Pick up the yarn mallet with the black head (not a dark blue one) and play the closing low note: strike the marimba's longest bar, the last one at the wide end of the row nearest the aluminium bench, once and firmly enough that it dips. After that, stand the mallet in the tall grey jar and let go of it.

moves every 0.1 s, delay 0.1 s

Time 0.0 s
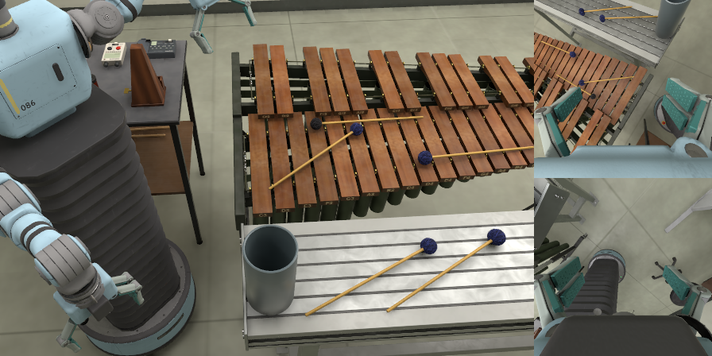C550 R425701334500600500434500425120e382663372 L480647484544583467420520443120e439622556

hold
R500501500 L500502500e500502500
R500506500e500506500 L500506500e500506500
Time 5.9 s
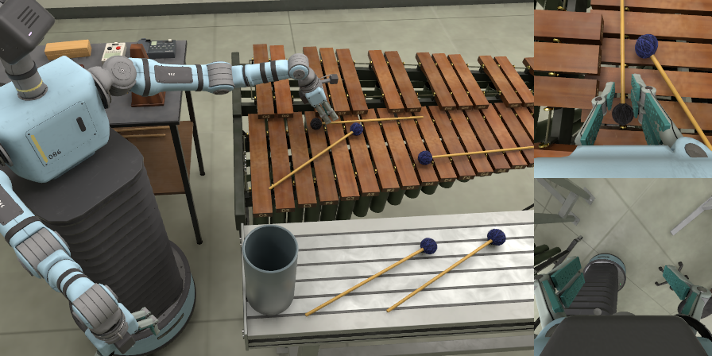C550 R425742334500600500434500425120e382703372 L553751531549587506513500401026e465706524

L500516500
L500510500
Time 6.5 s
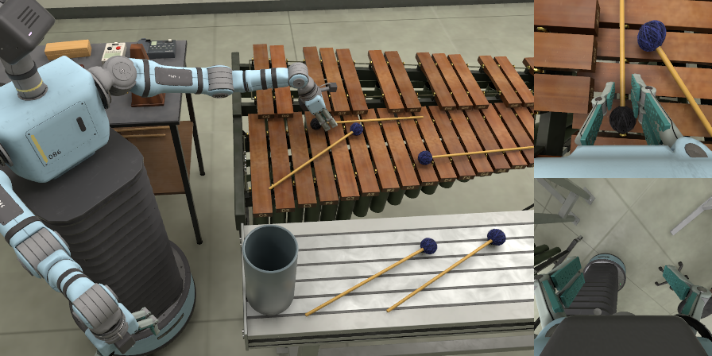C550 R425742334500600500434500425120e382703372 L553756531549587506513500401026e465708523

hold
hold
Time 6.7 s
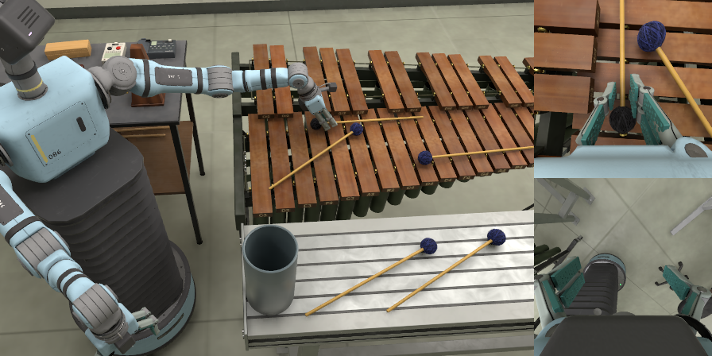C550 R425742334500600500434500425120e382703372 L553756531550586506513500401008e464708523

hold
L499500500
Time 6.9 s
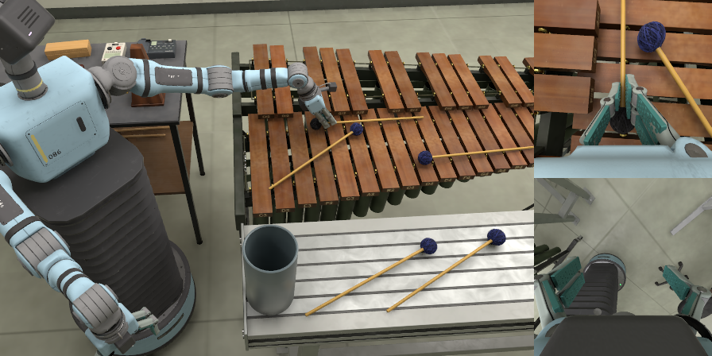C550 R425742334500600500434500425120e382703372 L553756531550586506513500401007e464708523

hold
hold
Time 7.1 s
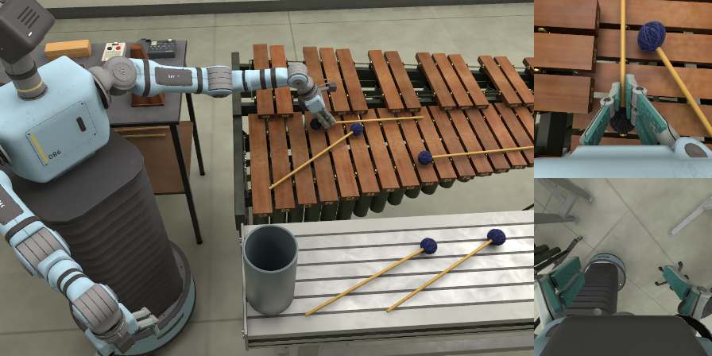C550 R425742334500600500434500425120e382703372 L553756531550586506513500401007e464708524

hold
L500492500
L500483500
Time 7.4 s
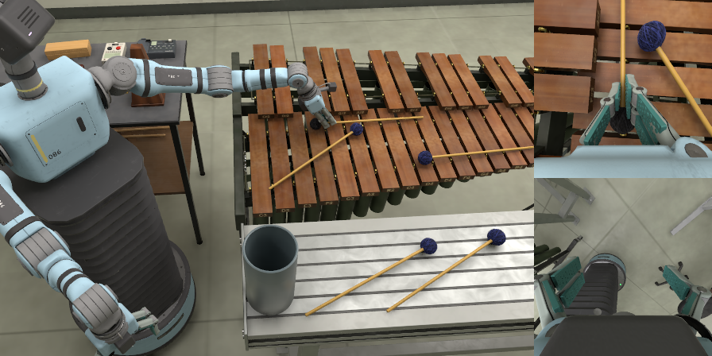C550 R425742334500600500434500425120e382703372 L553755531550586507513500401007e464708524

L499473498500501500500
L498469495499504500500
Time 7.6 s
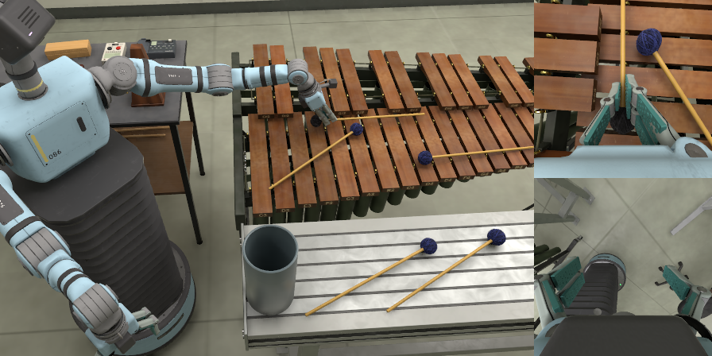C550 R425742334500600500434500425120e382703372 L553749531550586506513500401007e464706525

L497476488497510500500
L495487481496516500500
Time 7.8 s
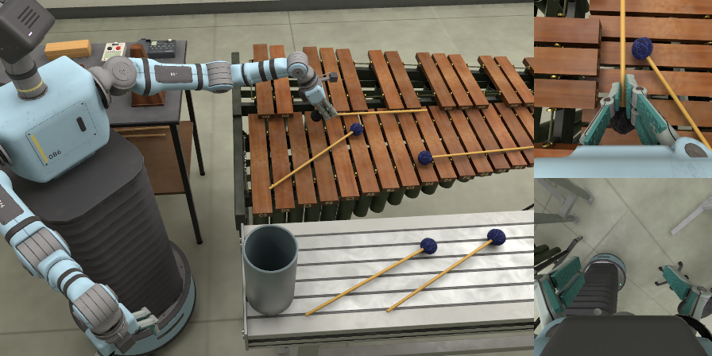C550 R425742334500600500434500425120e382703372 L552744528550586501506498400007e464705527

L492495476495520500500
L489498472494523500500
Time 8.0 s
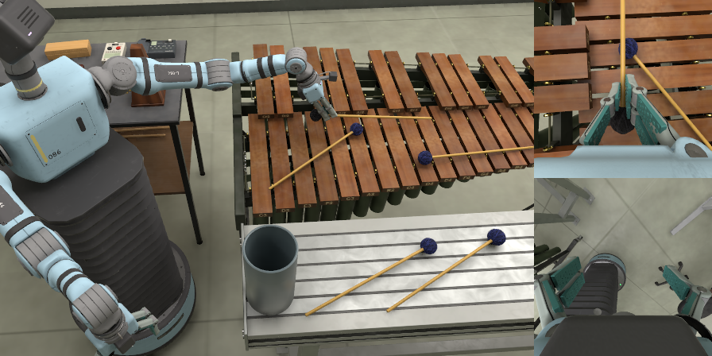C550 R425742334500600500434500425120e382703372 L551742523550586492491496400007e463705529

L487499471493524499500
L484499470492524499500
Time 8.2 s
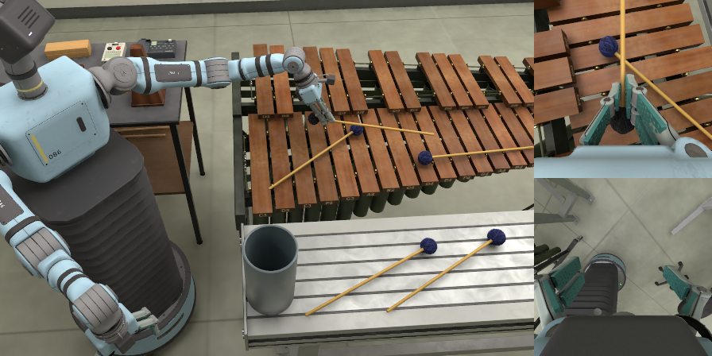C550 R425742334500600500434500425120e382703372 L548742517549585480474492404007e461705532

L481498471492523499500
L478498469491523499500
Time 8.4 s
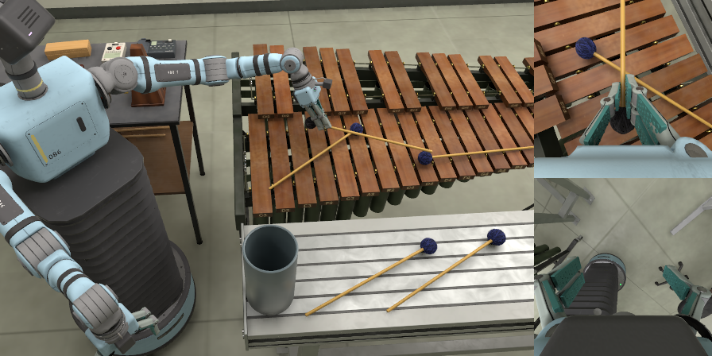C550 R425742334500600500434500425120e382703372 L545742510545583467458487410007e460705535

L475498469490523499500
L472498469489523498500
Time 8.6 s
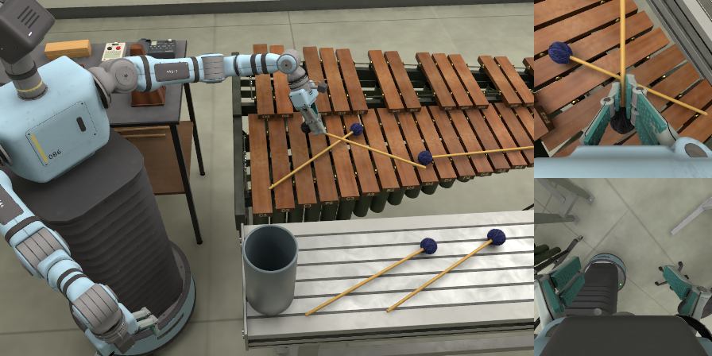C550 R425742334500600500434500425120e382703372 L540742504540580455444482419007e458705538

L470497470489522498500
L468496470488521499500
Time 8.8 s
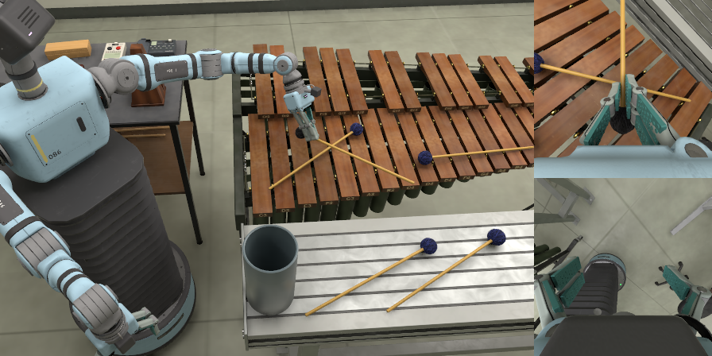C550 R425742334500600500434500425120e382703372 L533741497534575444432478430007e455704542

L464496469486521499500
L462496471485520500500
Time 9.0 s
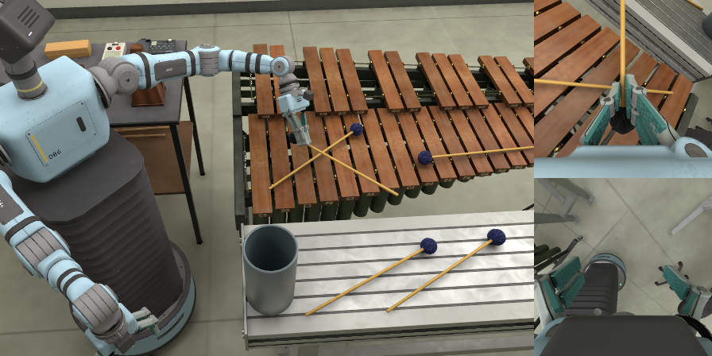C550 R425742334500600500434500425120e382703372 L526741490525569432422473444007e453702545

L460496472484519500500
L459496473483518500500
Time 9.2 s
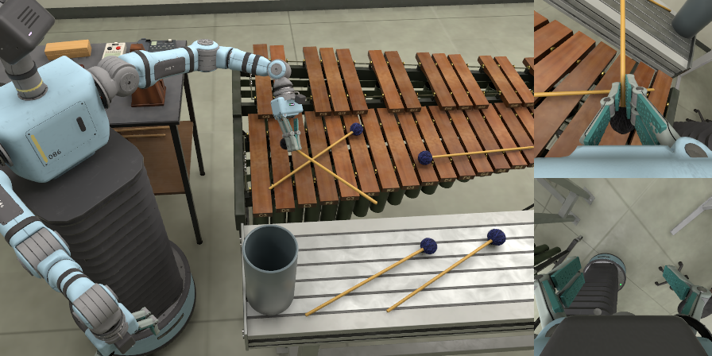C550 R425742334500600500434500425120e382703372 L518740484516561422415468458007e452700548

L459496474481516501500
L461496477481513502500
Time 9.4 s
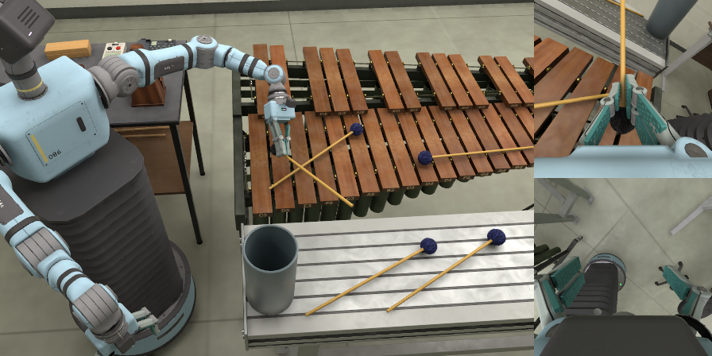C550 R425742334500600500434500425120e382703372 L509739478506549413411463473007e451699549

L469497484485509502500
L479498490489505502500
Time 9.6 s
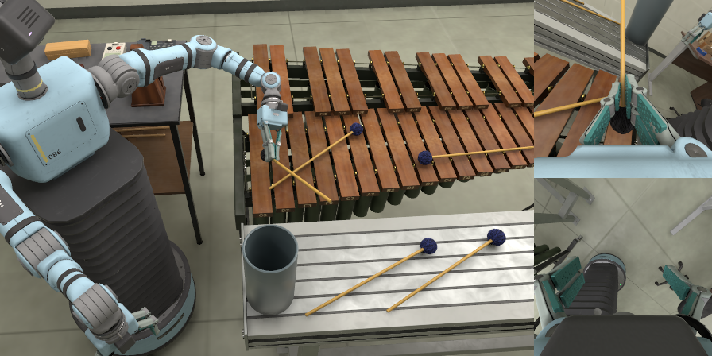C550 R425742334500600500434500425120e382703372 L502739474499539408410460483007e449700550

L489499495494503502500
hold
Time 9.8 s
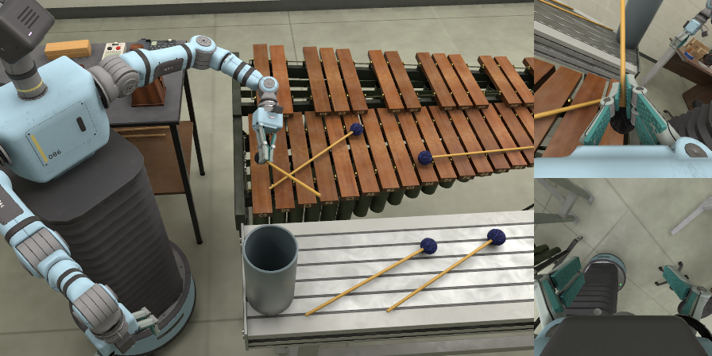C550 R425742334500600500434500425120e382703372 L500739473497534406410457488007e449702550

hold
hold
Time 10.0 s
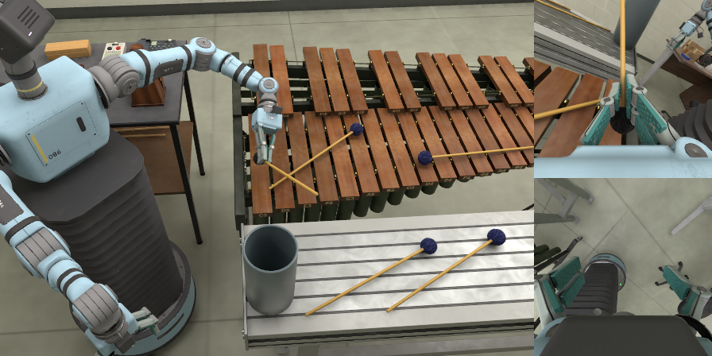C550 R425742334500600500434500425120e382703372 L500739473496534406410457488007e449702550

L499510500
L499522500
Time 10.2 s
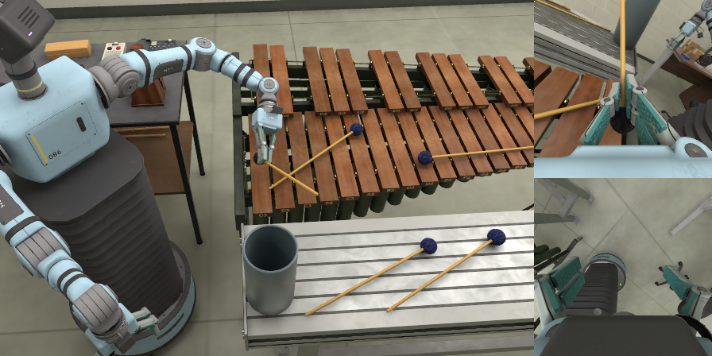C550 R425742334500600500434500425120e382703372 L499740473496534406410457488007e448704550

L500534500
L501540500
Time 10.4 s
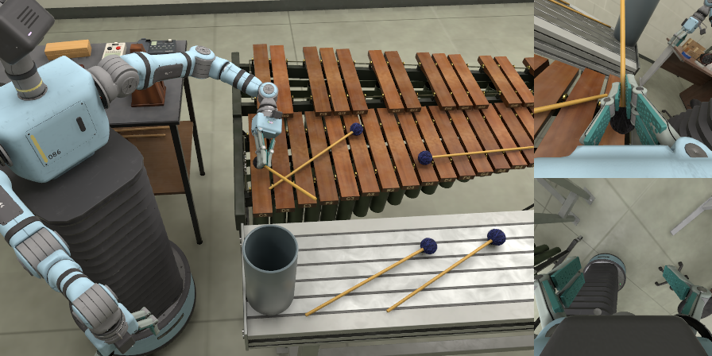C550 R425742334500600500434500425120e382703372 L499747473496533406410457489007e447713547

L501528499
L501506500
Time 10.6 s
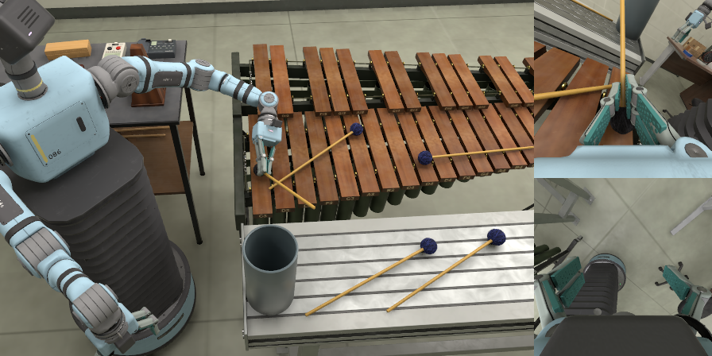C550 R425741334500600500434500425120e382703372 L499752472496533406411456489007e446718544

L501488501
L501468501
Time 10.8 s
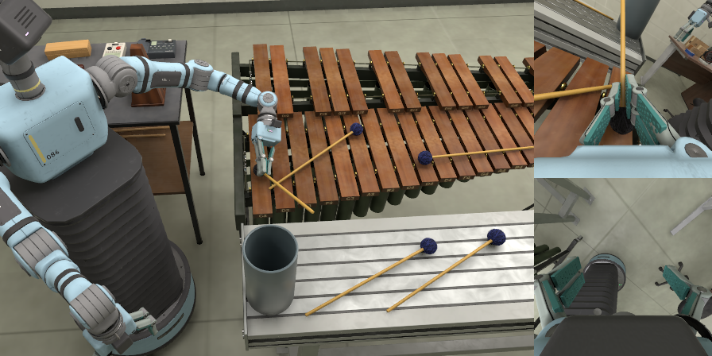C550 R425742334500600500434500425120e382703372 L499750472497534406410457488007e447715546

L501459501499500500500
L498463500
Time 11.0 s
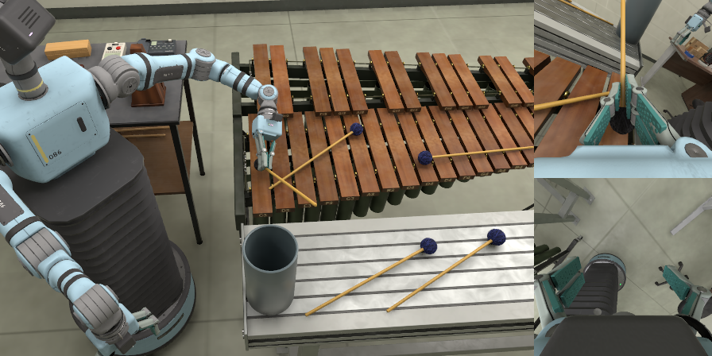C550 R426742335500600500434500425120e382703372 L500742473497534406411457487007e448705550

L496477499
hold
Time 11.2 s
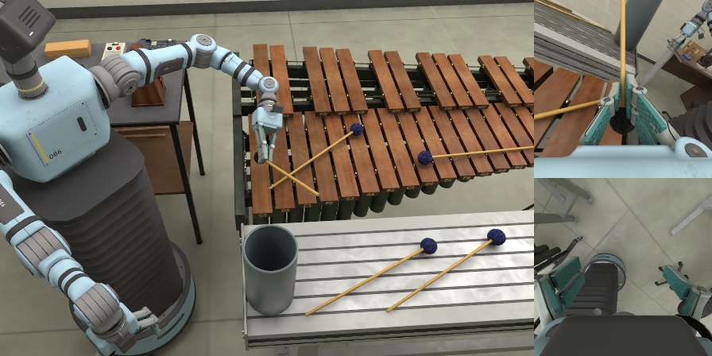C550 R425741334500600500434500425120e382703372 L499736473497534406410458487007e450697551

hold
L501500500
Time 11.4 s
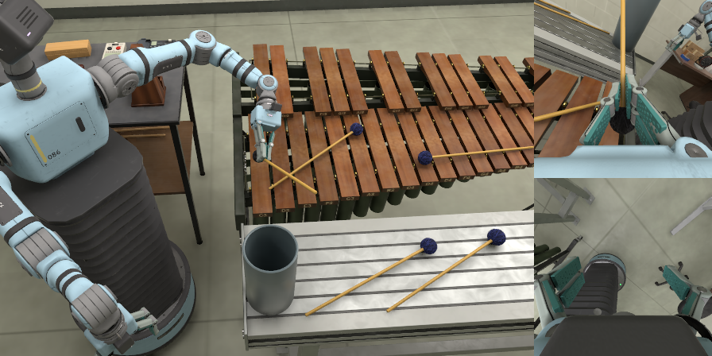C550 R425742334500600500434500425120e382703372 L499736473497533406410457488007e450697551

hold
R499496500e500496500 L500495500e500497500
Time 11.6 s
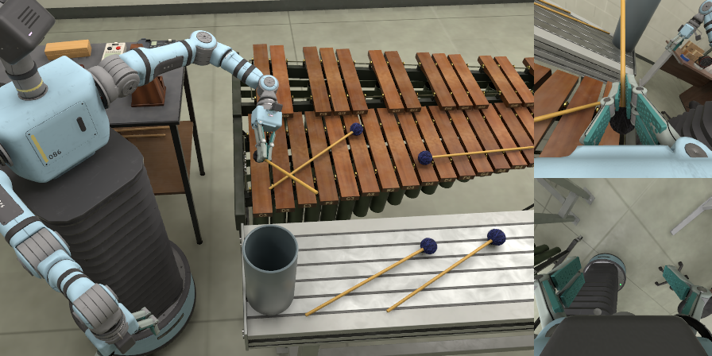C550 R425742334500600500434500425120e382703372 L500736473497533406410457488007e450697551

R499489500e500490500 L499489500e500490500
R499482500e500483500 L499482500e500482500
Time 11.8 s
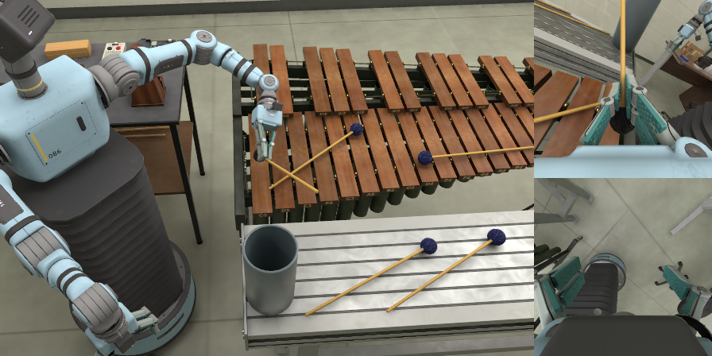C550 R425739334500600500434500425120e382701372 L500734473497533406410457488007e450695551

R500477500e500478500 L499476500e501473500
R500472500e501474499 L499472500e504462500
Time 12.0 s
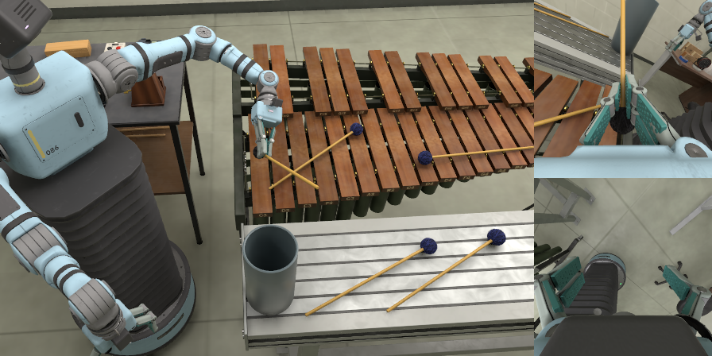C550 R425734334500600500434500425120e382696372 L500728473497533406410457488007e450689551

R499476500e500477500 L499476500e502469500
R499478500e500479500 L499478500e501475500
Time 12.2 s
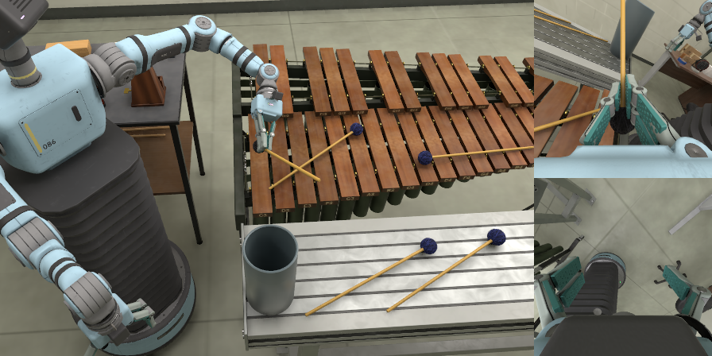C550 R425728334500600500434500425120e383691372 L500723473497534406410457488007e451681551

R500480500e500480500 L499479500e500479500
R500481500e500480500 L499480500e499482500
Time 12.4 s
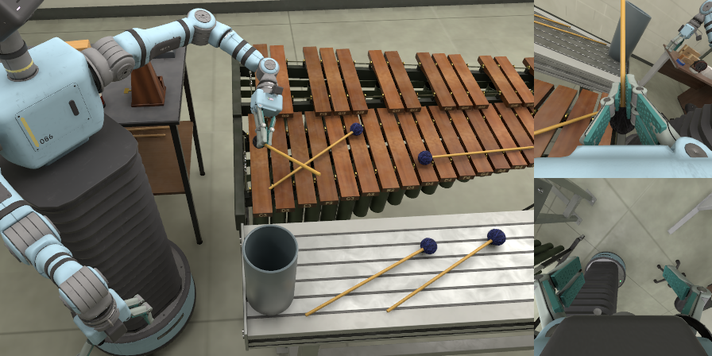C550 R425723334500600500434500425120e383686372 L500718473497533406410457488007e451676551

R500480500e500479500 L499479500e500480500
R500479500e500479500 L499478501e500478500
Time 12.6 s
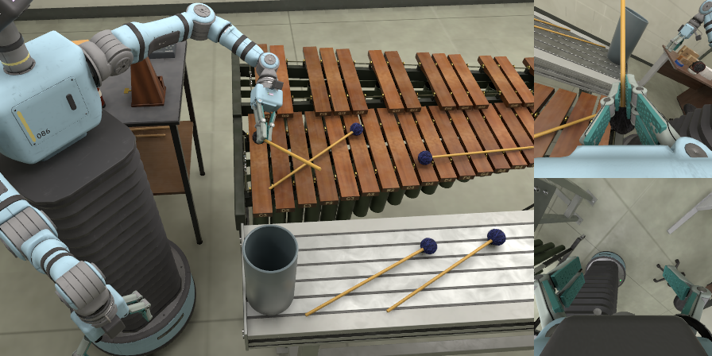C550 R425719334500600500434500425120e383681372 L500713473497533406410457488007e451672551

R500478500e500478500 L499478501e500479500
R499481500e499480500 L499481500e497489501
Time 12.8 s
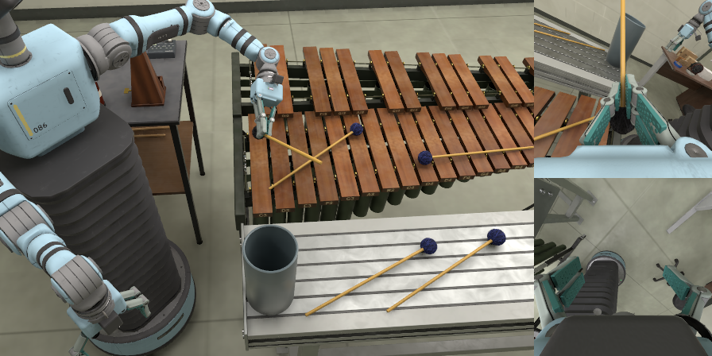C550 R425714334500600500434500425120e383676372 L500708473497533406410457488007e451667551

R499489500e499486501 L499489500e496499500
L500495500e499500500
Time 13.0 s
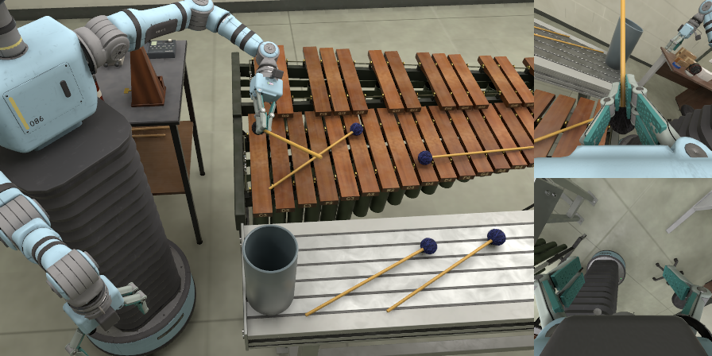C550 R425711334500600500434500425120e382673372 L499706473496533406410457488007e450666551

L501500500
hold
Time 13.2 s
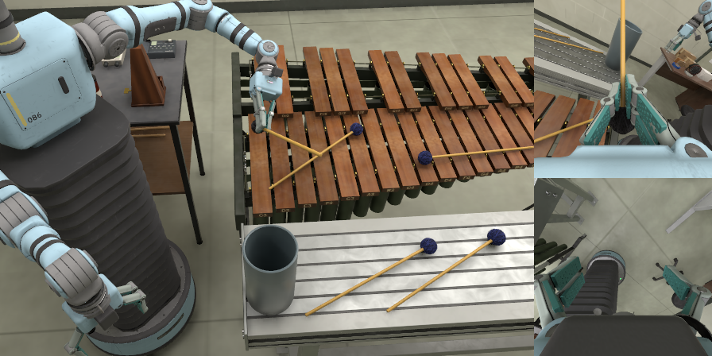C550 R425712334500600500434500425120e382673372 L499706473497533406410457488007e450667551

hold
hold
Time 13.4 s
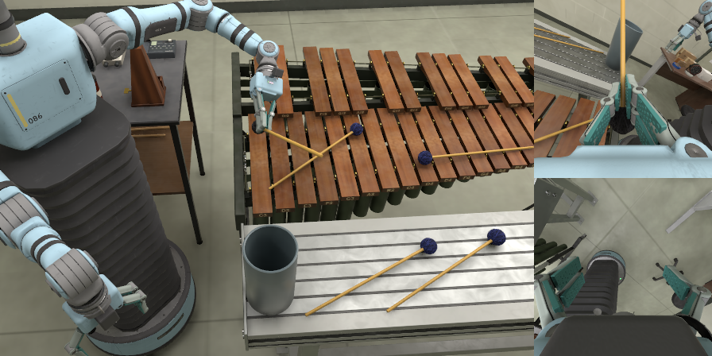C550 R425712334500600500434500425120e382673372 L500706473497534406410457488007e450667551

L499492495499499504500
L499483490498497509500
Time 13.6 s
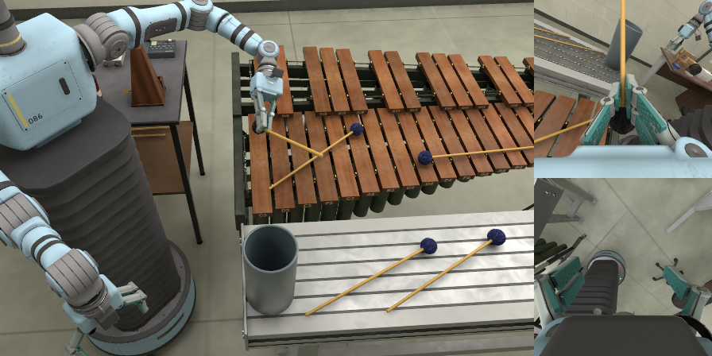C550 R425712334500600500434500425120e382673372 L499705472497533406412455488007e450666551

L499472483496496515500
L498464477495495521500
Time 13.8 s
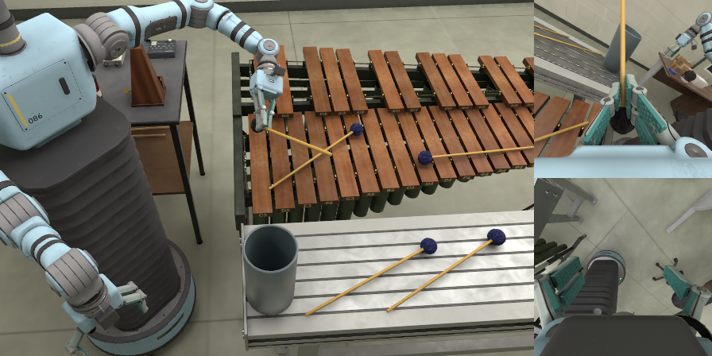C550 R425711334500600500434500425120e382673372 L499699469496531405417445486007e451664550

L498460472495495524500
R500499500 L498460469495495525500
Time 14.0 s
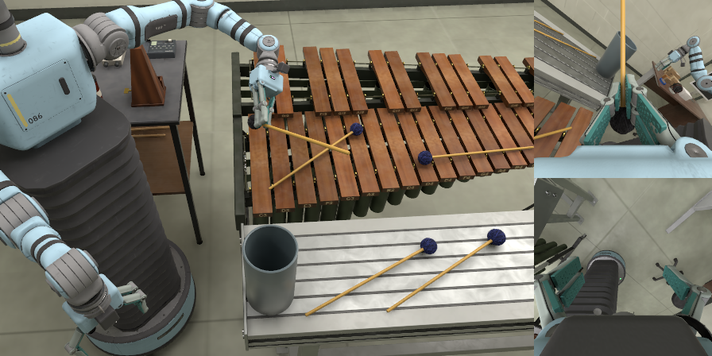C550 R425712334500600500434500425120e382673372 L499690463494528404430431484007e451666549

L499461467496496525500
L499460465497496526500
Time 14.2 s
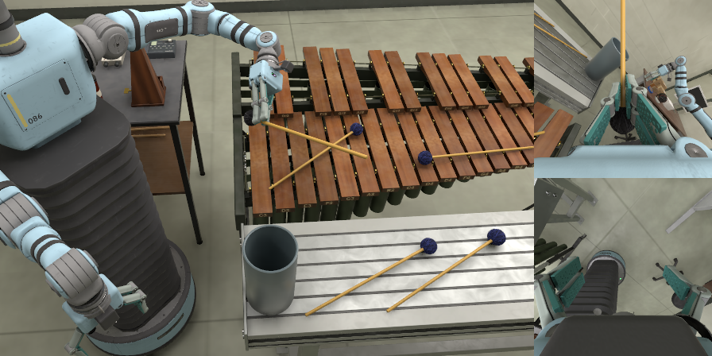C550 R425711334500600500434500425120e382673372 L498682456492524403444419484007e453674545

L499460462499497526500
L498460460500498526500
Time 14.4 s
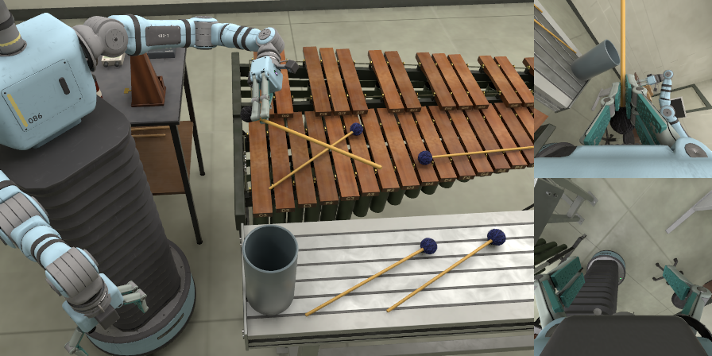C550 R425711335500600500434500425120e382673372 L498674448490523403462409483007e457681535

L497460460501498525500
L495460459503498525500
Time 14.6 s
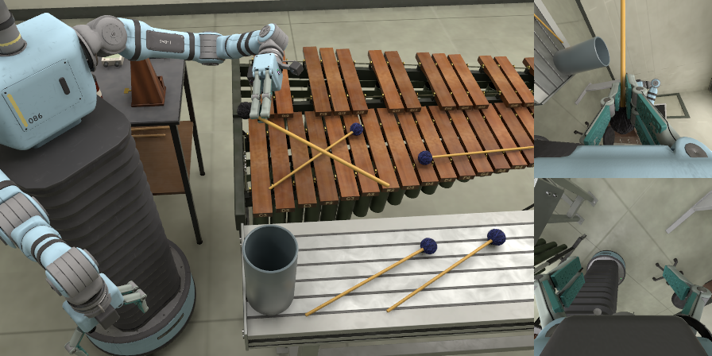C550 R425711334500600500434500425120e382673372 L498665439486522403480404481007e462684523

L493459458505498525500
L492459458506498525500
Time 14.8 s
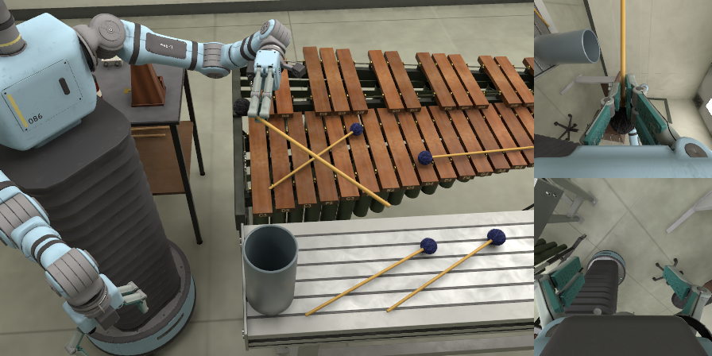C550 R425711334500600500434500425120e382673372 L496657430482523404499403477007e466682509

L490459458507498524500
L488459458509498523500
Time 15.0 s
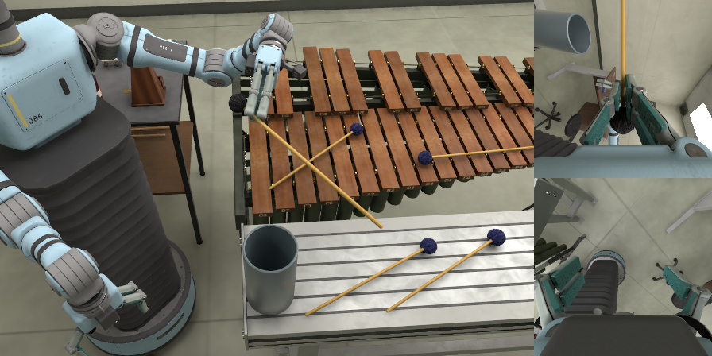C550 R425711334500600500434500425120e382673372 L494648421478525405517406472007e469677495

L486459458512497522500
L484461459513495521500
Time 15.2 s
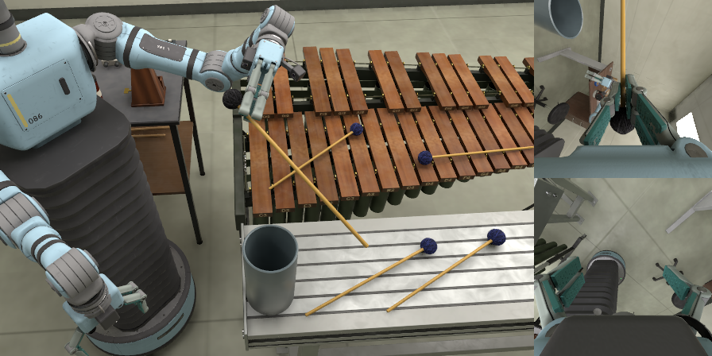C550 R425711334500600500434500425120e382673372 L492640412475529408533413463007e470668482

L481463461514493520500
L479466464515492519500
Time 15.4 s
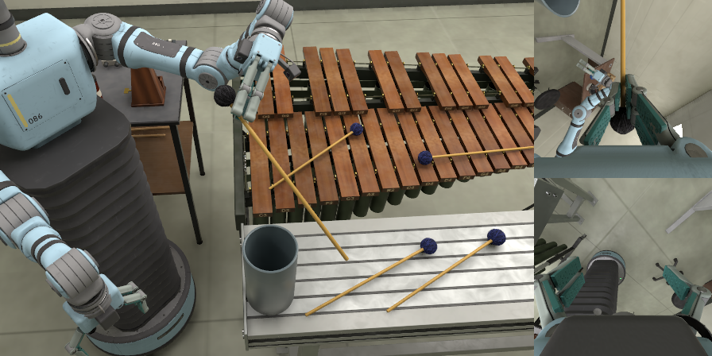C550 R425711334500600500434500425120e382673372 L489634405473533410544421458007e469662476

L477469466516490517500
L475473469516487515500
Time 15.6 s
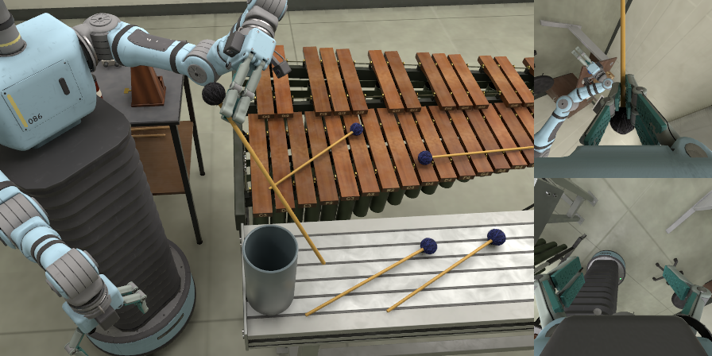C550 R425711334500600500434500425120e382673372 L483625396473543414560438450007e464646464

L474479472516485513500
L475484476514484511500
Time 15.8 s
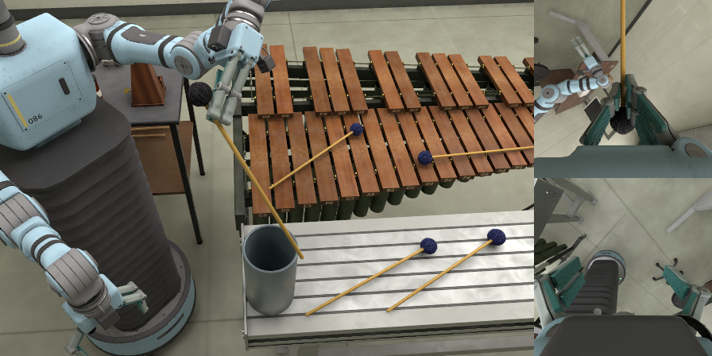C550 R425711334500600500434500425120e382673372 L477621389477551417571450451007e459638458

L479489482511487508500
L486493489507491505500
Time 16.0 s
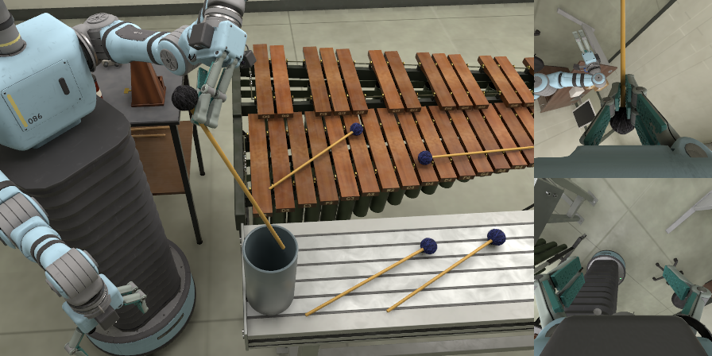C550 R425711334500600500434500425120e382673372 L473618385483557420579460454007e454633454

L493497495503495502500
hold
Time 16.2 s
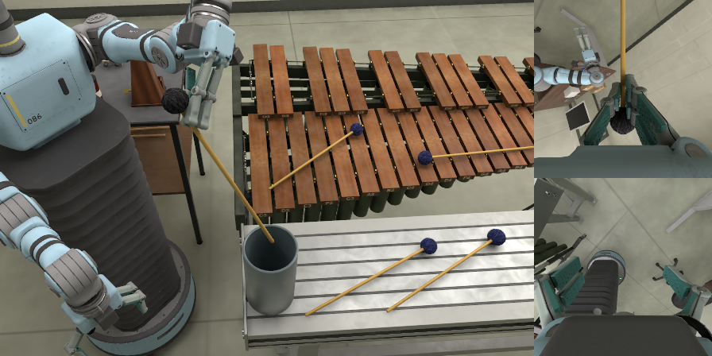C550 R425711334500600500434500425120e382673372 L471617384485559420582462457007e453632453

hold
hold
